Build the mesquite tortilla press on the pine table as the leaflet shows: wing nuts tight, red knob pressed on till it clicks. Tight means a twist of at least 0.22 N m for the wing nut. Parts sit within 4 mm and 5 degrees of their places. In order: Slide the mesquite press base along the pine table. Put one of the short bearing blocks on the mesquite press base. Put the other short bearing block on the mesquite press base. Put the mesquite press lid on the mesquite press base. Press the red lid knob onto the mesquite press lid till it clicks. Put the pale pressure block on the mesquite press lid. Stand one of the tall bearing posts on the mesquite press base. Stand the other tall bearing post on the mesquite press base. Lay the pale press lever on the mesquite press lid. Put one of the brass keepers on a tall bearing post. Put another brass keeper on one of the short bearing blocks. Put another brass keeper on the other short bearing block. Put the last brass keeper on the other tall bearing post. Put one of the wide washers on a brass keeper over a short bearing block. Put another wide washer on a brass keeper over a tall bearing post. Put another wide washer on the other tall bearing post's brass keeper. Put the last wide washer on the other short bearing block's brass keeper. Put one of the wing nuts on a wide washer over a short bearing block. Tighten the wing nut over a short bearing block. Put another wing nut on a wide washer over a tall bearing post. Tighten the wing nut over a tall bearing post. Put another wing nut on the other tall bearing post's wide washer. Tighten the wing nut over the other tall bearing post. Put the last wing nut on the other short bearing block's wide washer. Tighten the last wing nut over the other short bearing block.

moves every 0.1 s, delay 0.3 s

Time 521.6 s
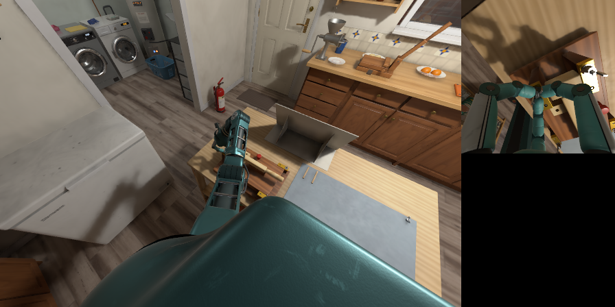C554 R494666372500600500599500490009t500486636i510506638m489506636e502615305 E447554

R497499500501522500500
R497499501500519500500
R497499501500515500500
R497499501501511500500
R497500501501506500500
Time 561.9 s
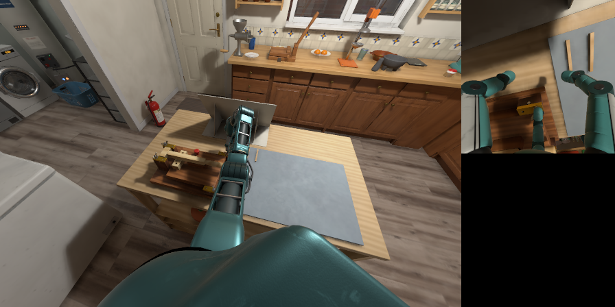C550 R507651392500600500550500413088t500448653i546526652m456526652e506606312 E455550

R493502490m494503500
R491502493m493504501
R490502497m492505501
R489501500m491505500
R487501503m491505500
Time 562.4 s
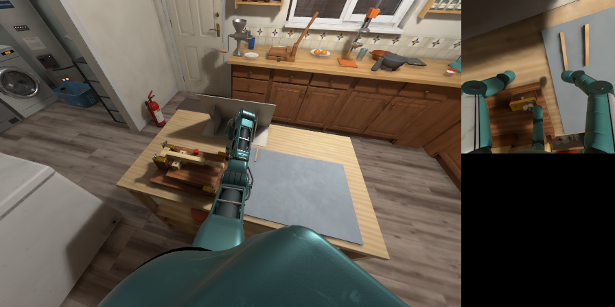C550 R507651387500600500550500414084t500447653i546526652m460523652e505611309 E455550

R487501506m492505500
R488501509
R491501511
R493500511m501499500
R498500511m504498500
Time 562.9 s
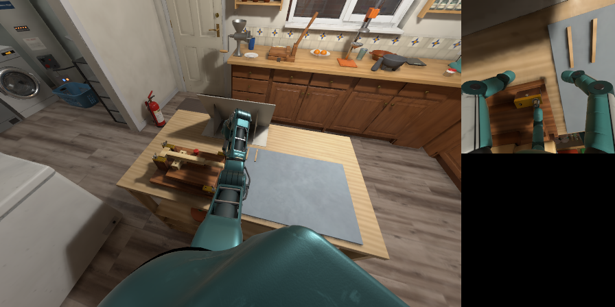C550 R502651388500600499551500414091t500447653i546526652m451528652e503611310 E455550

R501499511m506497500
R504500510m507496500
R507500508m508495500
R509500504m509495500
R510499501m509495500
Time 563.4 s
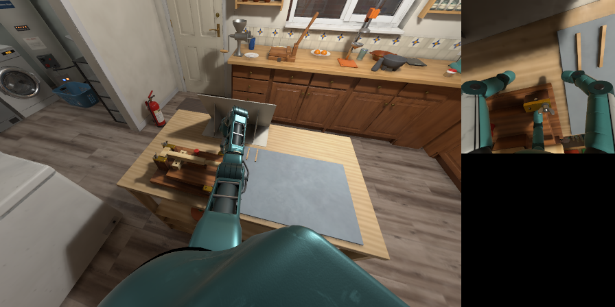C550 R500652393500600499551499414094t500448652i546526652m447530652e502606313 E455550

R510500497m509495500
R510501494m508496500
R509501492
R509501490
R506501489m501500500
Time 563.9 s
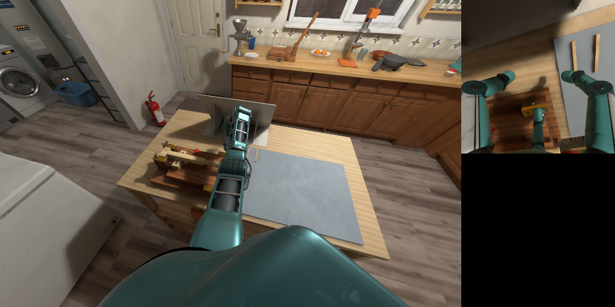C550 R504651394500600500550500414089t500448652i546526652m454526652e504603314 E455550

R504502488m498501500
R500502487m496502501
R497502487m494503501
R494502490m493504501
R492502493m492505500
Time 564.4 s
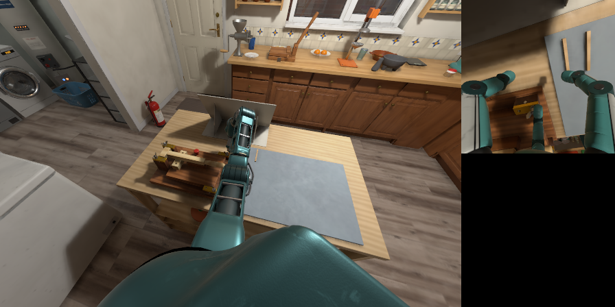C550 R507651390500600500550500413083t500448653i546526652m461522652e506608311 E455550

R490502496m491505500
R488501499m490506500
R488501502m491505500
R488501506m492504500
R491501505
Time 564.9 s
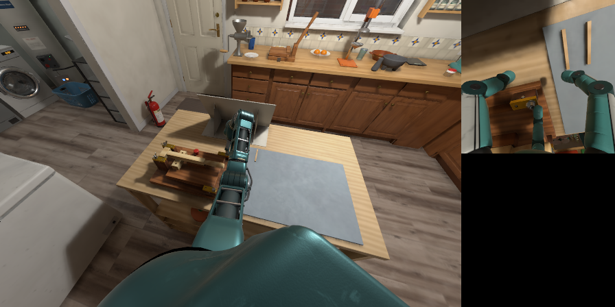C550 R505652387500600500550500414085t500447653i546526652m459524652e504612309 E455550

R494500503m498501500
Rm501499500
Rm503498500
Rm504498500
R498500501m505497500
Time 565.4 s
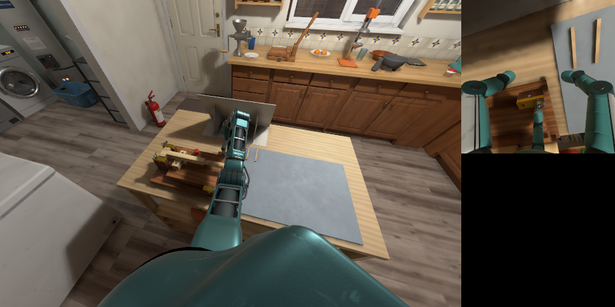C550 R502652388500600499551500414093t500447653i546526652m449530652e503611310 E455550

R496500504m505497500
R494500507m506497500
R495499510m506496500
R497500512m506496500
R501500512m507496500
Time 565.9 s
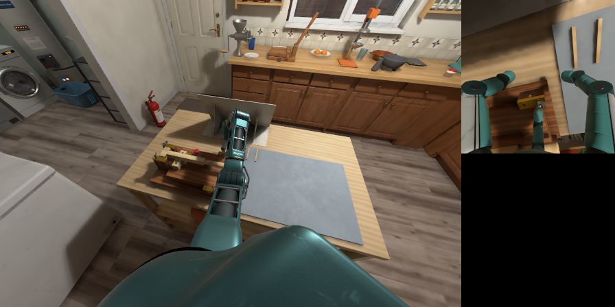C550 R501652388500600500551500414092t500448652i546526652m450529652e502611310 E455550

R504500511m507496500
R508500508m507496500
R509500504m507496500
R510500501
R510500498
